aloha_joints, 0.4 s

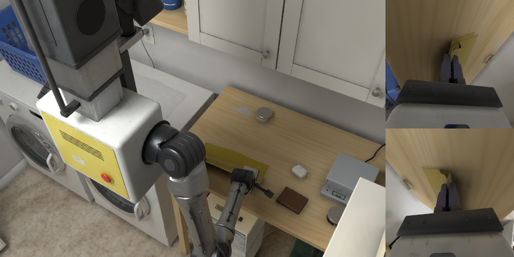R joints -17 20 -6 111 11 -55 -79, 388 -290 38, 59 4 -81, -81 -6 -59, 3. L joints 29 9 -86 94 -7 -87 0, 369 -53 38, 59 4 -81, 81 5 59, 3. Torso joints 591. Base. Camera -473 -668 1402, 53 40 -75, 55 -83 -6
[0.499, 0.153, -1.508, 1.635, -0.125, -1.513, 0.004, 0.03, -0.296, 0.351, -0.112, 1.936, 0.189, -0.968, -1.384, 0.03, 0.591, 0.000, 0.000, 0.000]

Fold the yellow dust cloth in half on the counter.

[0.468, 0.150, -1.555, 1.622, -0.214, -1.510, 0.060, 0.02, -0.365, 0.345, -0.100, 1.931, 0.167, -0.850, -1.385, 0.04, 0.591, 0.000, 0.000, 0.000]
